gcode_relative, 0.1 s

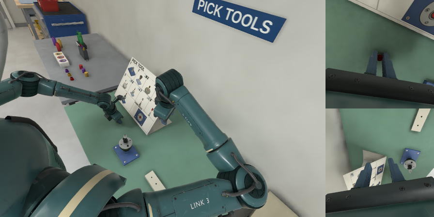R 454 -226 307, 32 1 -95, -93 17 -32, 40. L 564 84 19, 31 -12 -94, -37 -93 -1, 13. Base. Camera 29 -320 747, 71 20 -68, 37 -92 11

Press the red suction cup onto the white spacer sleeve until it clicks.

T2 G91 G1 X0.0 Y0.0 Z0.0 A0.0 B0.0 C0.0 S0.0
